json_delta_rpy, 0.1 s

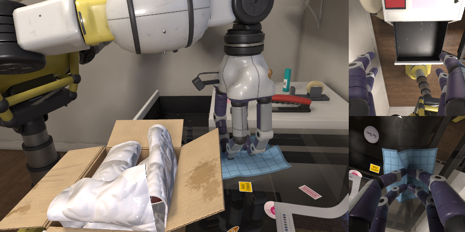R 934 -80 789, 0 0 -100, -58 81 0, 0, tips 29 -11 235, 29 13 235, -29 12 235, -29 -11 235. L 553 387 984, 0 0 -100, 21 -98 0, 202, tips 29 117 235, 29 -117 235, -29 -117 235, -29 117 234. Camera 1032 -636 1125, -41 82 -40, 91 41 -7

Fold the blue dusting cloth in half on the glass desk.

{"right": {"position": {"x": -0.1, "y": 0.0, "z": 1.4}, "grip": 0.03, "thumb": {"thumb_x": 0.0, "thumb_y": -16.6, "thumb_z": 3.5}, "index": {"index_x": 0.0, "index_y": 19.5, "index_z": 5.5}, "middle": {"middle_x": 0.0, "middle_y": 19.1, "middle_z": 5.5}, "ring": {"ring_x": 0.0, "ring_y": -19.6, "ring_z": 5.5}}}
